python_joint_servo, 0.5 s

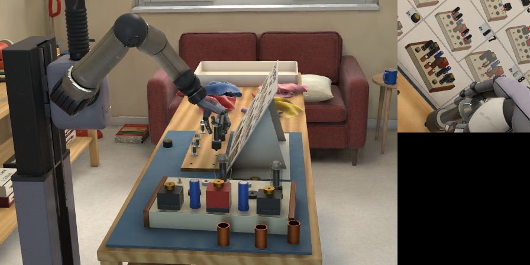R joints 139 16 44 120 -103 -47 104, 467 7 102, 0 0 -100, 100 1 0, 23, tips 13 22 104, 20 59 105, 5 58 105, -8 34 50. Torso joints 731. Base. Camera 669 -1846 718, -13 94 -31, 99 13 -3
arm.servo_j([2.419, 0.275, 0.763, 2.087, -1.793, -0.821, 1.810])
arm.gripper.move(0.023)
arm.move_thumb(0.013, 0.022, 0.104)
arm.move_index(0.020, 0.059, 0.105)
arm.move_middle(0.005, 0.058, 0.105)
arm.move_ring(-0.008, 0.034, 0.050)
torso.move(0.731)
base.move(0.000, 0.000, 0.000)

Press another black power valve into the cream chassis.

arm.servo_j([2.435, 0.282, 0.768, 2.087, -1.768, -0.823, 1.787])
arm.gripper.move(0.008)
arm.move_thumb(0.014, 0.035, 0.101)
arm.move_index(0.019, 0.051, 0.104)
arm.move_middle(0.005, 0.053, 0.103)
arm.move_ring(-0.008, 0.036, 0.047)
